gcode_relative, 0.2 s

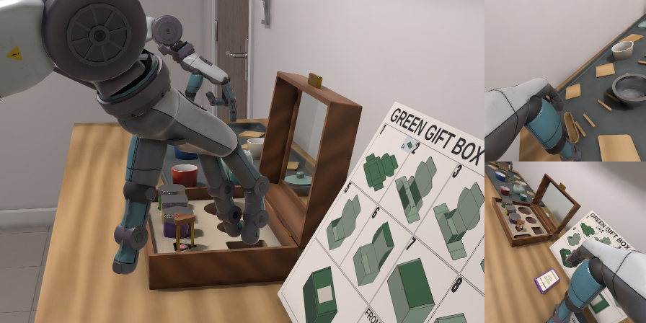R 647 -565 165, 0 0 -100, 85 53 0, 119, tips 21 -14 152, 30 130 154, 6 130 155. L 834 640 53, 2 0 -100, -98 19 -2, 67, tips 22 2 153, 22 -116 155, 9 -54 93. Base. Camera 582 -1235 423, 17 95 -26, 98 -17 1

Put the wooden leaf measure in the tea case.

T2 G91 G1 X0.2 Y-0.6 Z-3.5 A0.0 B0.0 C0.0 S60.9
T2 M100 (index) 0.0 2.2 -0.1
